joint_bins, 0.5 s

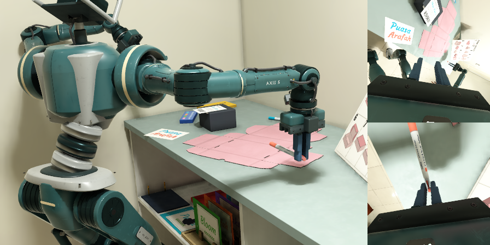R joints 85 126 -90 96 96 -87 -91, 137 -648 892, 1 6 -100, 87 -49 -2, 11. L joints 118 53 -102 107 138 -59 48, 424 87 1084, 1 -71 -71, 0 -71 71, 32. Torso joints 331. Base. Camera -1076 -1148 1338, 79 56 -25, 56 -82 -8

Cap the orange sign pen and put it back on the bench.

130 122 104 84 123 151 97 0 128 128 128 128 128 128 128 73 128 128 128 128
